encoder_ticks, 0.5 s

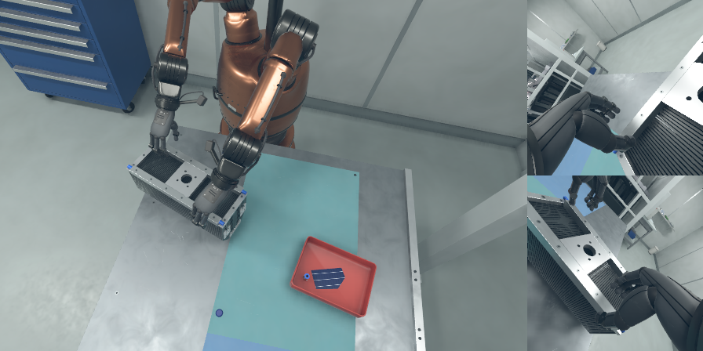R joints -36 65 12 59 -44 39 34, 535 272 191, -4 5 -100, 86 52 -1, 44, tips 12 11 104, 18 68 105, 3 68 105, -10 68 102. L joints 27 31 -10 74 9 29 -26, 553 508 197, 3 -6 -100, -95 -31 0, 44, tips 13 -11 105, 18 -68 106, 3 -68 105, -11 -68 102. Torso joints 116. Camera 677 834 949, -35 -38 -86, -82 57 9
1637,2790,2185,2714,1551,2492,2437,44,12,11,104,18,68,105,3,68,105,-10,68,102,2351,2401,1936,2894,2145,2382,1755,44,13,-11,105,18,-68,106,3,-68,105,-11,-68,102,116

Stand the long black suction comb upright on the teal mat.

1644,2790,2157,2756,1539,2446,2471,32,13,18,104,18,59,105,3,61,105,-10,60,102,2368,2430,1949,2913,2153,2338,1740,29,13,-19,105,18,-57,106,3,-59,105,-11,-59,102,116
